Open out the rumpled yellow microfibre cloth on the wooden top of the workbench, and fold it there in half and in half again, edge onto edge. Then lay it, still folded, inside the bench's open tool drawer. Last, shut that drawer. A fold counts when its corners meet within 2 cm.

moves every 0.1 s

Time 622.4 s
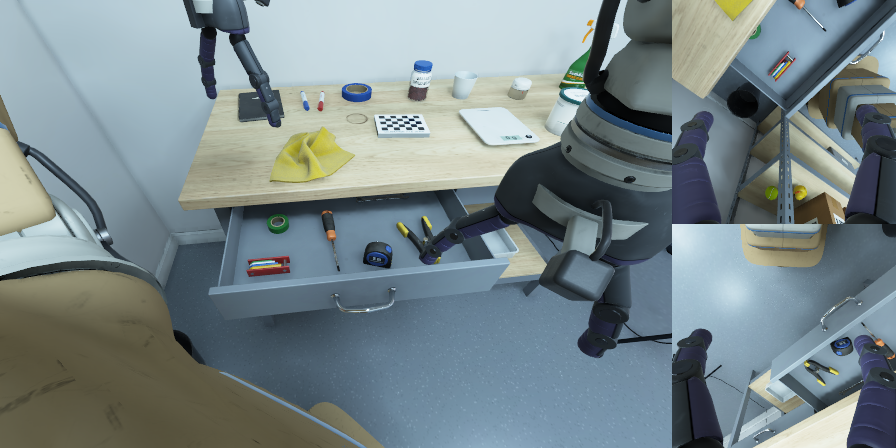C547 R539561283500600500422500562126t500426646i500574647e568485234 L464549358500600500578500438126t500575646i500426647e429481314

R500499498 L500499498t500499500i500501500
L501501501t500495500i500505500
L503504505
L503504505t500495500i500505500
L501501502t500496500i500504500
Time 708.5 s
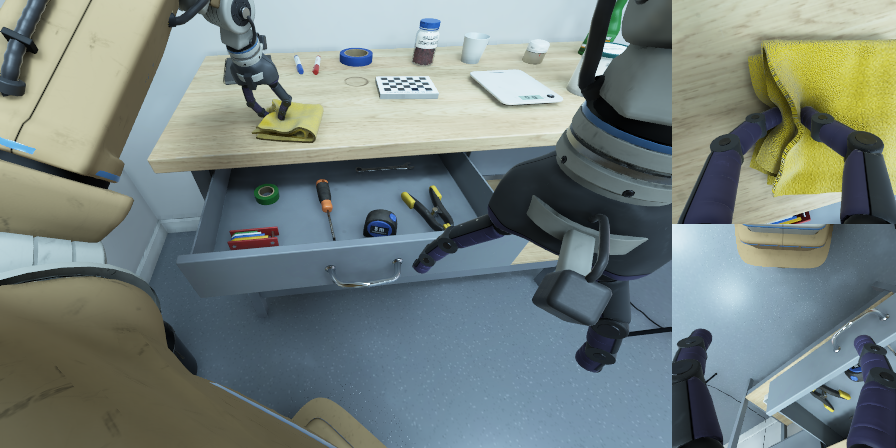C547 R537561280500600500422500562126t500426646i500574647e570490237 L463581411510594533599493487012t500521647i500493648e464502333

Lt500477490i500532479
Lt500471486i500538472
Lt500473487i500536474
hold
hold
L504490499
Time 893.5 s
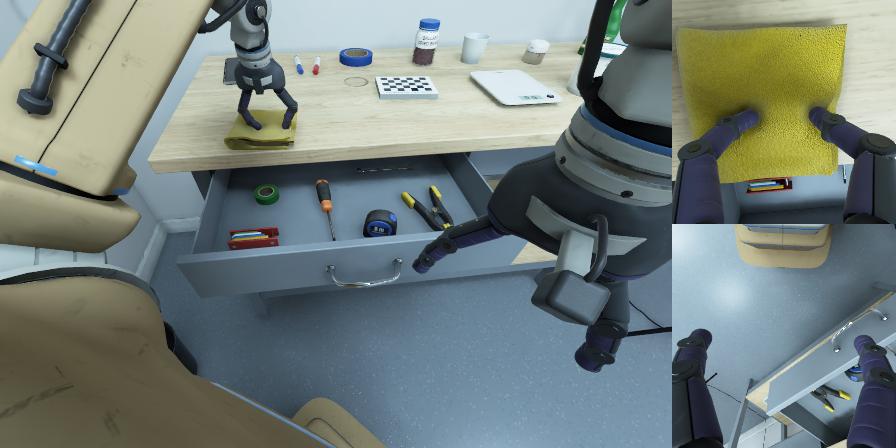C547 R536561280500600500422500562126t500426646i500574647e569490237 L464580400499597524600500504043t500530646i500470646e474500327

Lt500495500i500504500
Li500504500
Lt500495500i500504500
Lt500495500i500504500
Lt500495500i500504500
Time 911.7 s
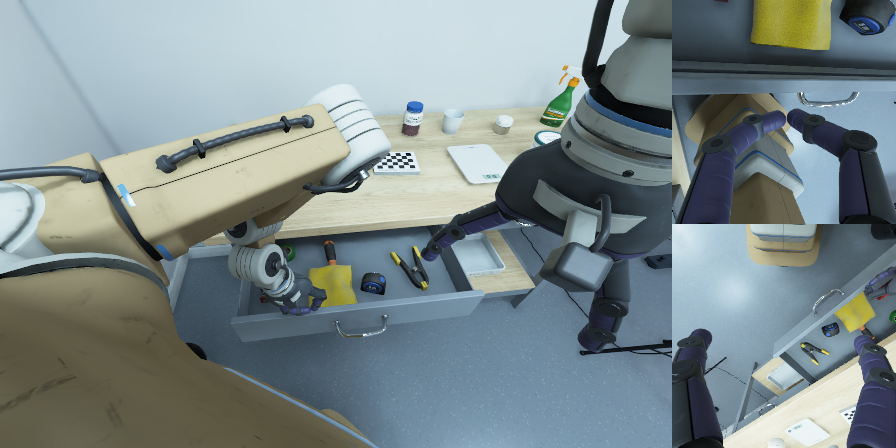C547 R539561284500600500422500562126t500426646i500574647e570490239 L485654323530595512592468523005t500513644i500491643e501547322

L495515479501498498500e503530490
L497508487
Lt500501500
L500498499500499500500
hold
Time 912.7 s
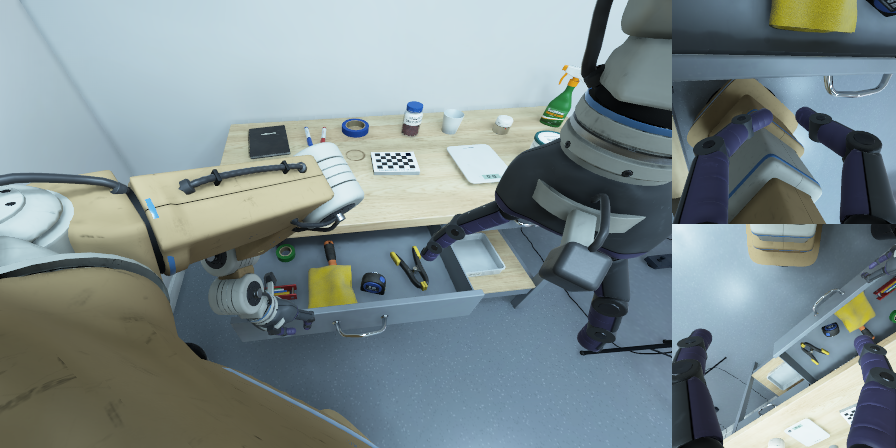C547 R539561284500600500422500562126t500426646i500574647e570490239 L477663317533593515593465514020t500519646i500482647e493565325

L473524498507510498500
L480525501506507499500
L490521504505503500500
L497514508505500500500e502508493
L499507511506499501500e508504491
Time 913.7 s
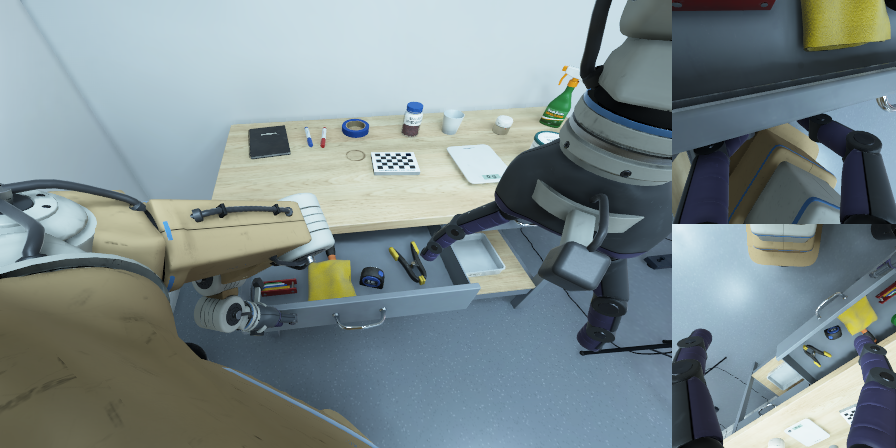C547 R540561284500600500422500562126t500426646i500574647e570490240 L467677328535588531593464497019t500519646i500483646e486581320

L497497520509500502500e505493502
L497497521509500501500e501493506
L497497521509500501500i500499500e496492510
L497498520509500502500e498492508
L497498516507500502500e505495499
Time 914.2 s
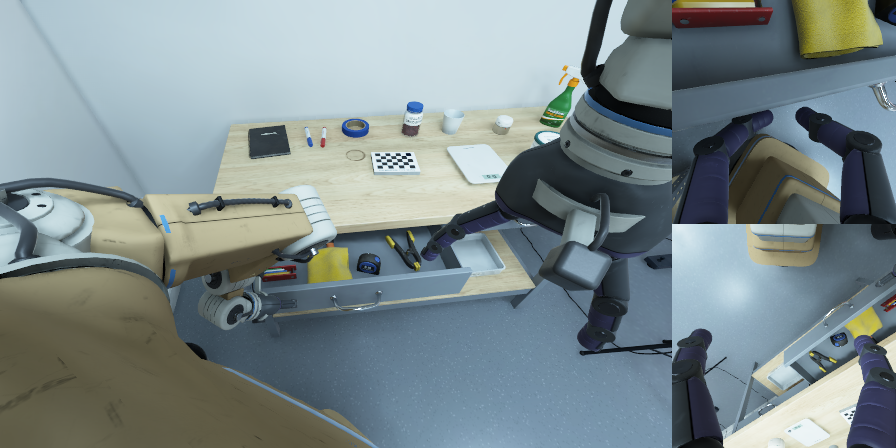C547 R540561284500600500422500562126t500426646i500574647e570490239 L466677340534583545594466491019t500519646i500483646e486578322

L498497513505500501500e509498493
L499497507503500501500e506498496
hold
Li500499501
hold
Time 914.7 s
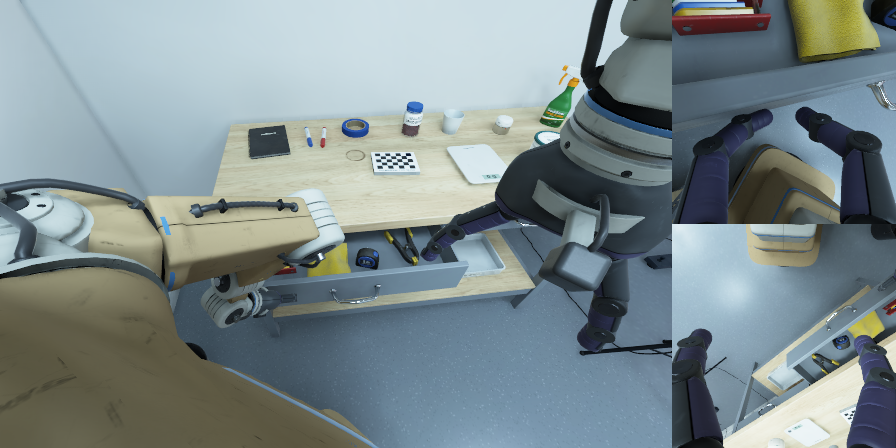C547 R540561284500600500422500562126t500426646i500574647e570490239 L465677344533581548594468490020t500519646i500482646e489578319

L500498500501500500500
L499499508502500501500e499499502
L498499518504501501500e498500502
L497498531507501501500i500496501e495499505
L495499538509501502500e493501505
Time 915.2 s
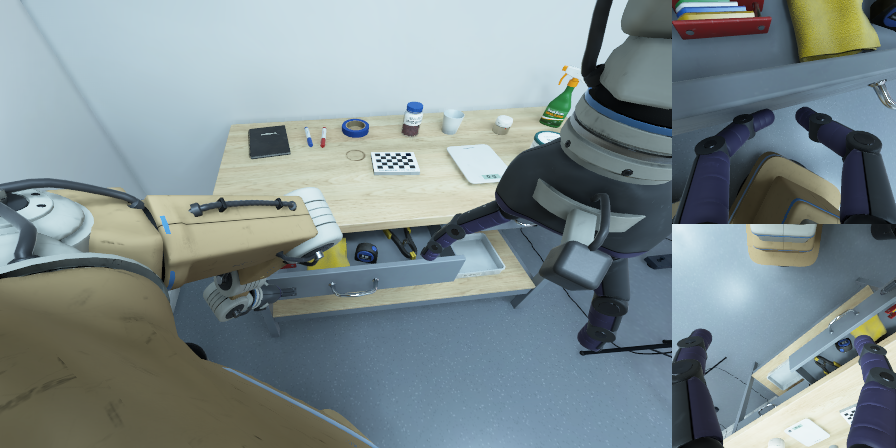C547 R540561284500600500422500562126t500426646i500574647e570490240 L465677349533579551594469488018t500519646i500484646e488579321

L494499540512501503500i500496501e497509495
L494499538514501504500i500496501e498519484
L496499531516501504500i500495501e494528477
L498498526518501504500e487529479
L499499521519501504500e481527483
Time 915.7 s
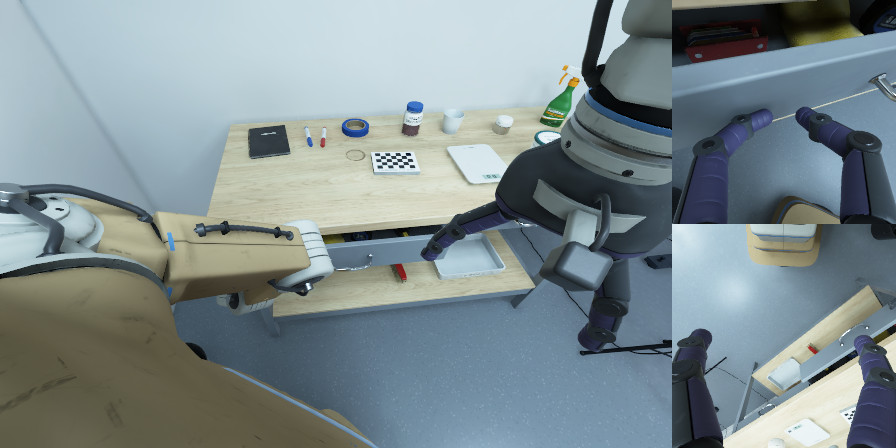C547 R540561284500600500422500562126t500426646i500574647e570490239 L462677370530566569595479478020t500519646i500482646e484589312

L498499519519501504500e477524487
L498499518519501504500i500496502e474524486
L498499519519501504500i500496502e470524485
L497498519517501504500e467522486
L497498518514501503500e465519488
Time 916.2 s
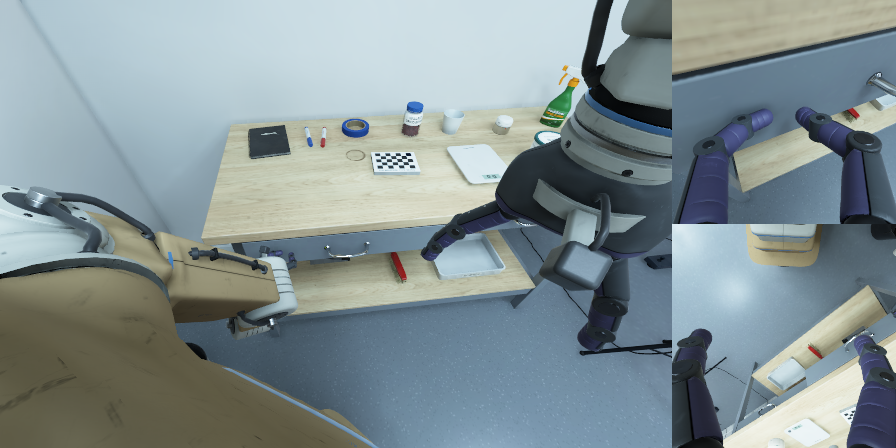C547 R540561284500600500422500562126t500426646i500574647e570490239 L461677382528541587596495472019t500519646i500483646e470602305

L498499515510501502500e467514491
L499499512507501501500
Li500495502
L501498501501500500500
hold
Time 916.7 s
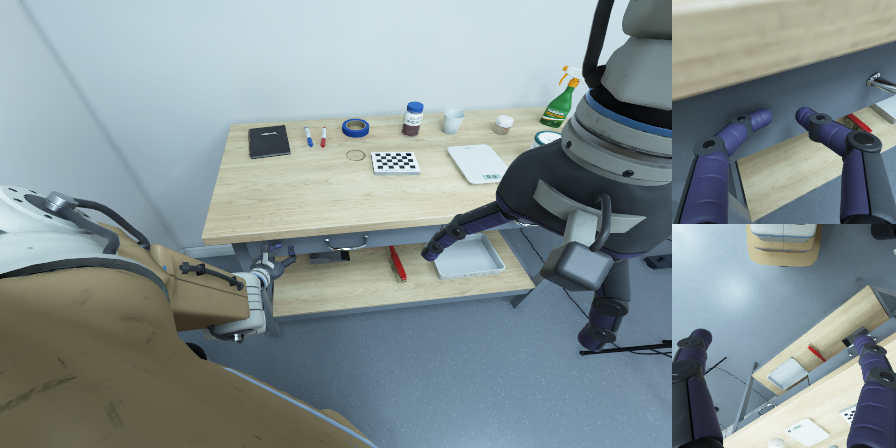C547 R540561284500600500422500562126t500426646i500574647e570490239 L460677387528532590596500471020t500519646i500481647e459606302

hold
hold
L500498500i500497501e495503496
Le491505491
Le490505491
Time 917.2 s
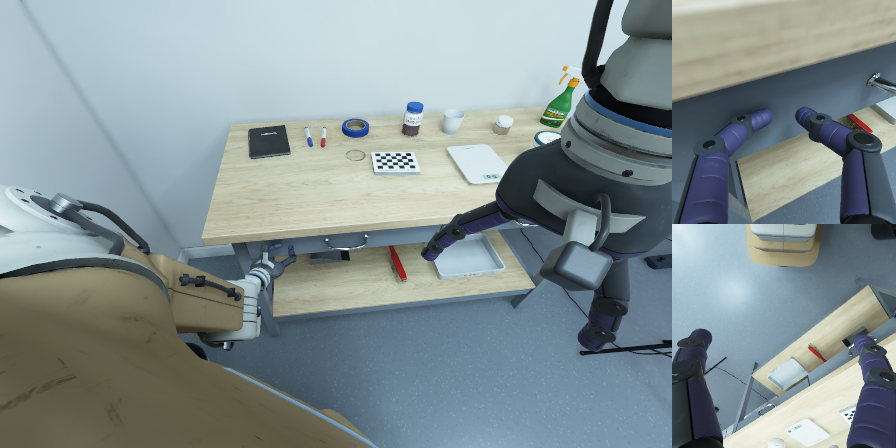C547 R540561284500600500422500562126t500426646i500574647e570490239 L460677388528532590596499471020t500519646i500482647e457607300

Le491505491
Li500497501
Le492504493
Le491504490
Le492504491
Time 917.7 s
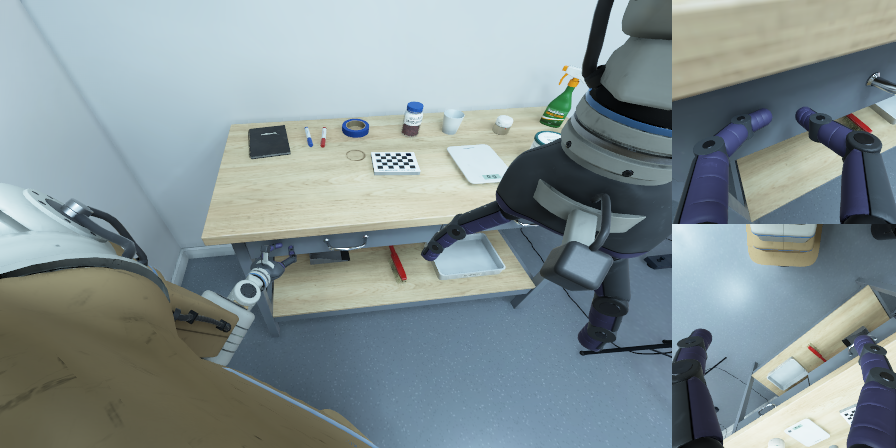C547 R540561284500600500422500562126t500426646i500574647e570490239 L460677387528532590596499471021t500519646i500481647e453610295

Li500498500e494503492
Le493503491
Le493503491
Le492503491
Le491502491
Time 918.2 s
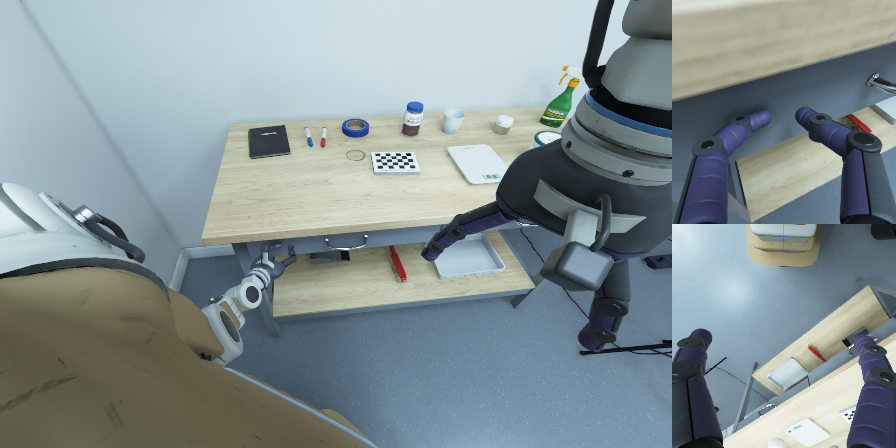C547 R540561284500600500422500562126t500426646i500574647e570490239 L460677387528532590596499471021t500519646i500481647e450611290

Le490502492
Li500499501e490502493
Le489501494
Le487501495
Li500499500e486500497
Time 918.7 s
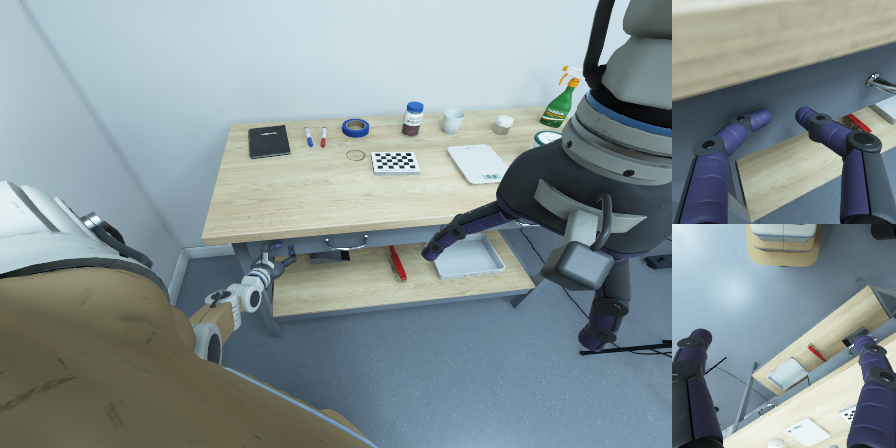C547 R540561284500600500422500562126t500426646i500574647e570490239 L460677387528532590596499471021t500519646i500481647e443612285

Li500499500e487499499
L501498501i500499500
L500498503i500500501e494499506
L500498504i500500501
L500498506
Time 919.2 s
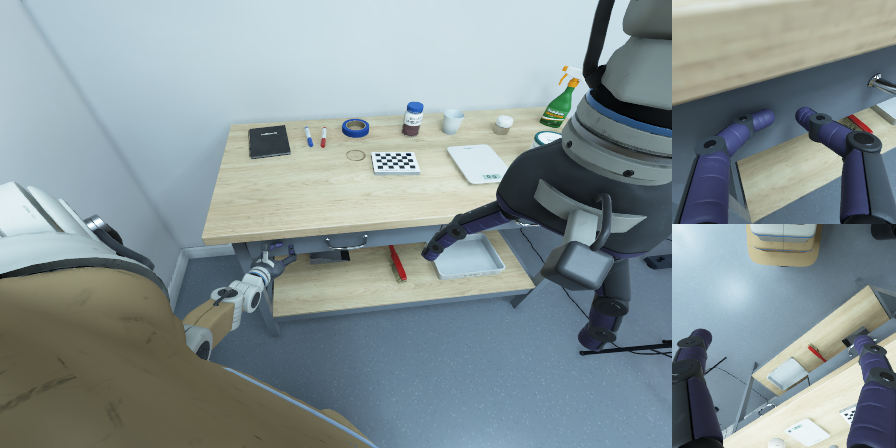C547 R540561284500600500422500562126t500426646i500574647e570490240 L460677389528532590596499471018t500519646i500484646e439612286

L501498507i500497501
L500498507
L500498506i500496501
L500497506
L499498505i500496501
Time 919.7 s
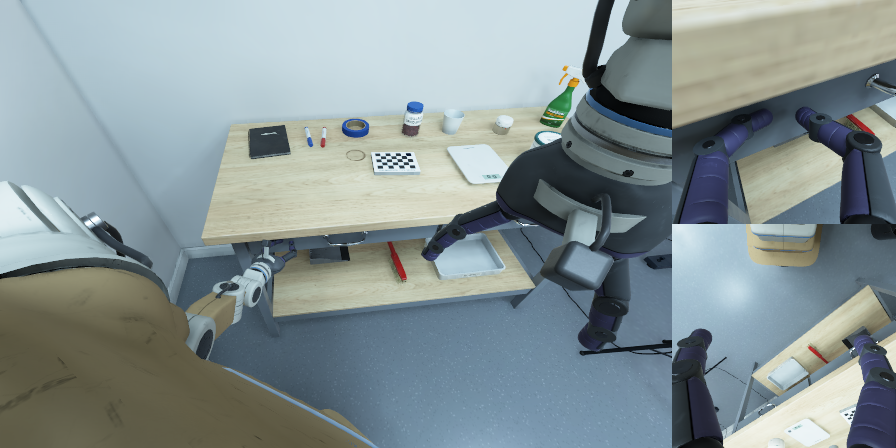C547 R540561284500600500422500562126t500426646i500574647e570490239 L460677392528532590596499471021t500519646i500481647e439611289

L499498504i500498501
L500498504i500501500
L500498504
L500497505
L500497506
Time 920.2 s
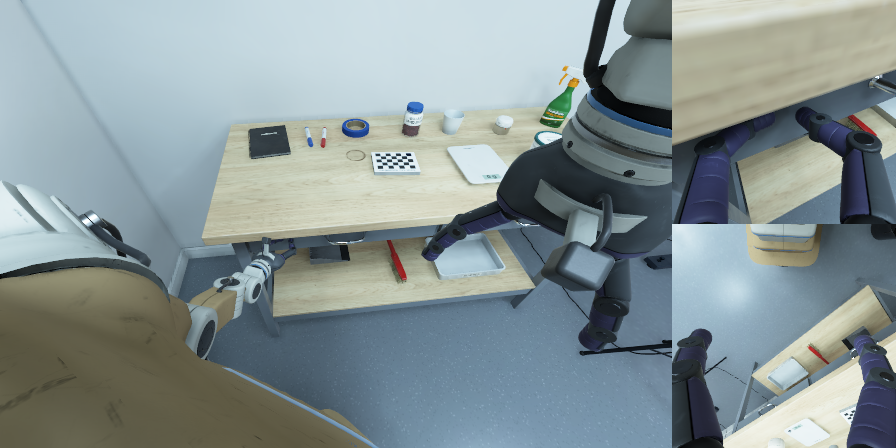C547 R540561284500600500422500562126t500426646i500574647e570490239 L460677395528532590596499471018t500519646i500484645e439610293

L501497507
L501497508i500495502
L501498499i500492503
L502497498i500490505
Li500490504
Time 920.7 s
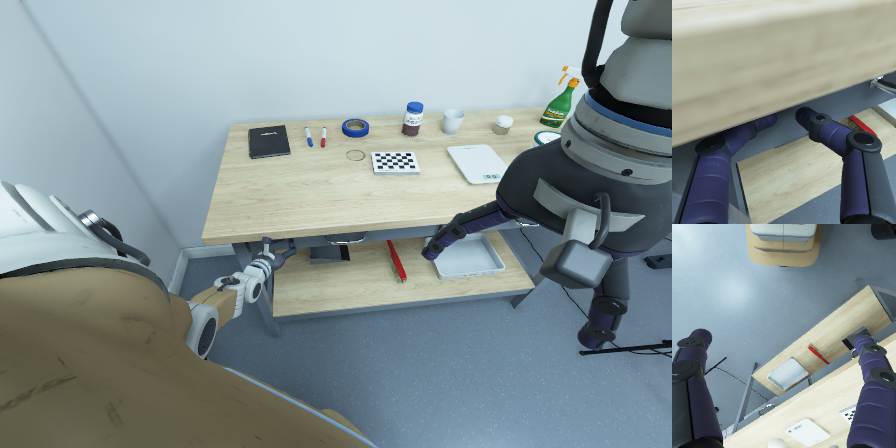C547 R540561285500600499422500562126t500426646i500574647e570491240 L460677395528532590596499471016t500519646i500486645e439610294

Li500490504
Li500489504
Li500489504
L501497498t500507500i500481503
L503496485500500500500t500519500i500465502
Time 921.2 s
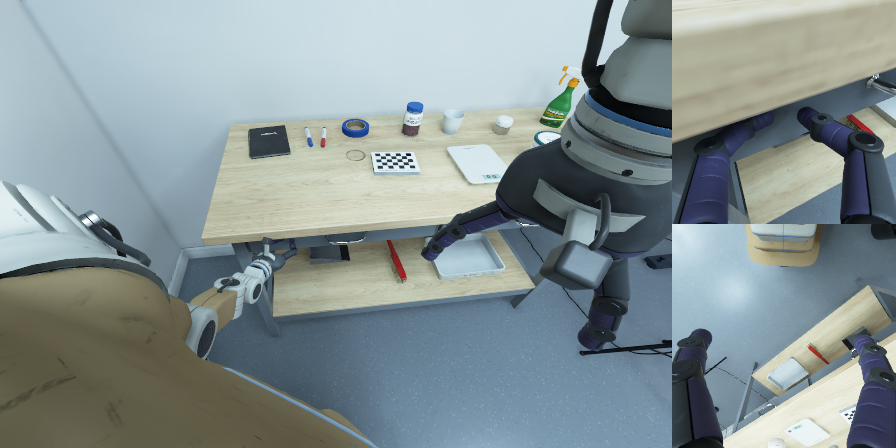C547 R540561284500600500422500562126t500426646i500574647e570490239 L460677394528532590596499471027t500523646i500479647e439610293

L503495471498500500500t500518500i500462500
L503493460496500499500t500512500i500479498
L503490455494500499500i500501499
L501488455492500499500i500510500
L500487457491500498500i500510500
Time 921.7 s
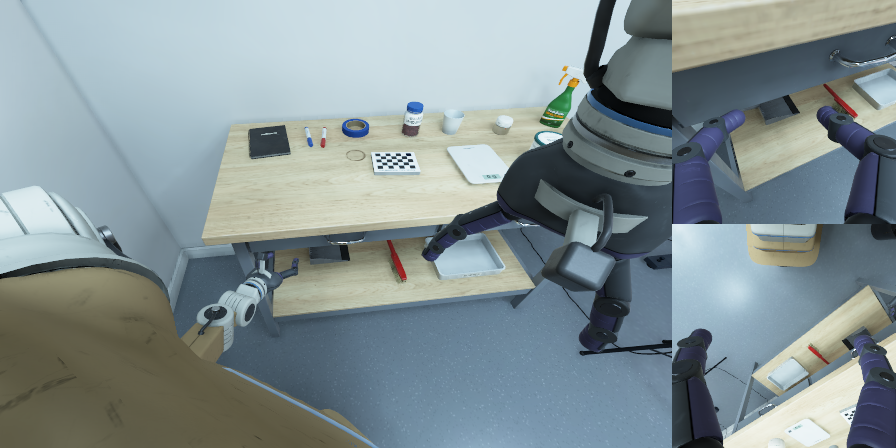C547 R540561284500600500422500562126t500426646i500574647e570490240 L461673372528543586596495471064t500538646i500458647e438612267

L500488464492500498500
L500490472494500498500
L500494485497500499500
L500497495499500500500
hold
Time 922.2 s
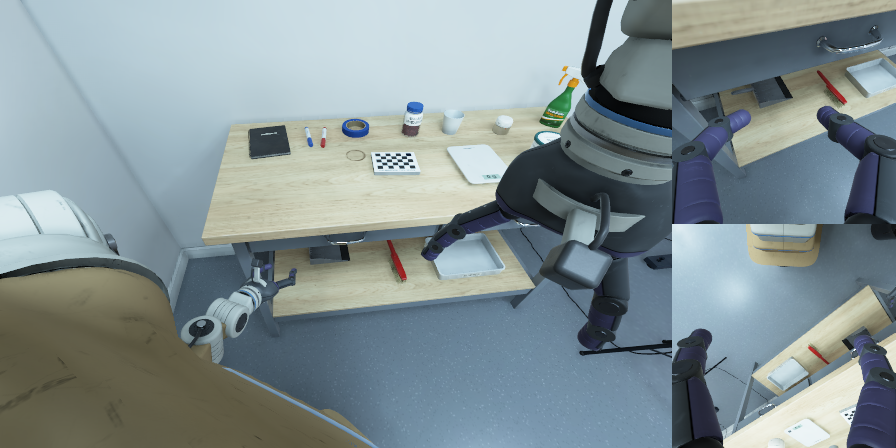C547 R540561285500600500422500562126t500426646i500574647e570491240 L461670363529549582596491472060t500538646i500461647e437610255

hold
hold
hold
hold
hold
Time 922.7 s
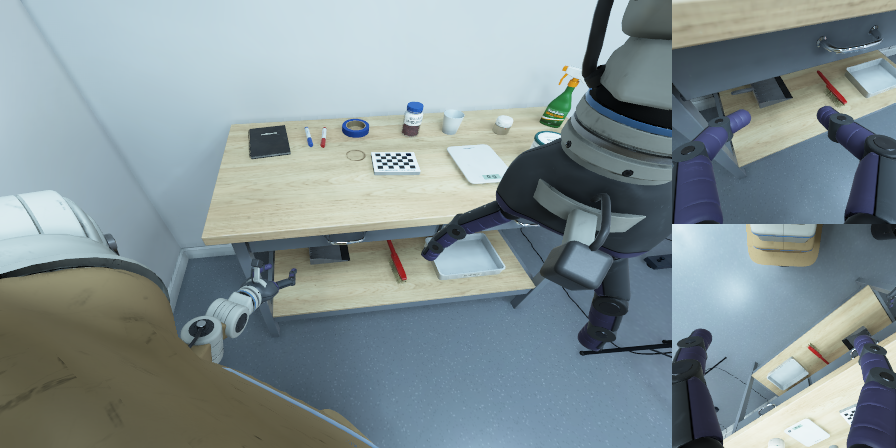C547 R540561284500600500422500562126t500426646i500574647e570490240 L461670363529549582596491472060t500538646i500461647e437610255

hold
hold
hold
hold
hold
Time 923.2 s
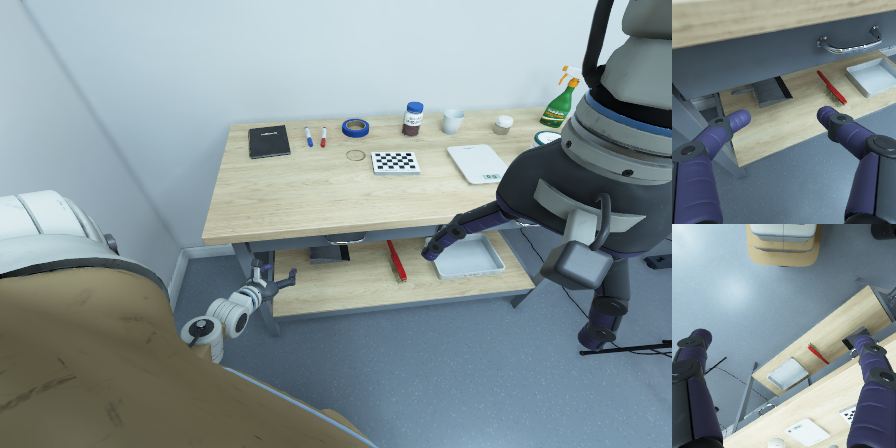C547 R540561284500600500422500562126t500426646i500574647e570490240 L461670363529549582596491472060t500538646i500461647e437610255

done
